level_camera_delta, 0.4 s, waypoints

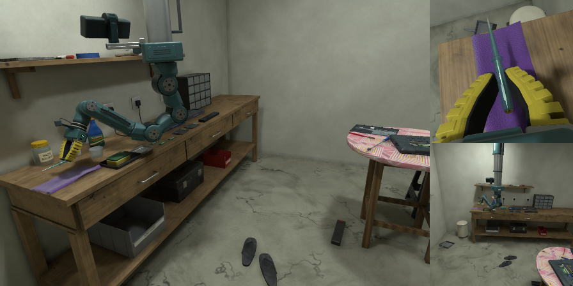R -642 391 991, -25 78 -57, -91 0 41, 10. Base. Camera 574, -2 33 94, 100 5 0

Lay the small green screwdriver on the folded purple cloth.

R499500500500500500494 B504496515
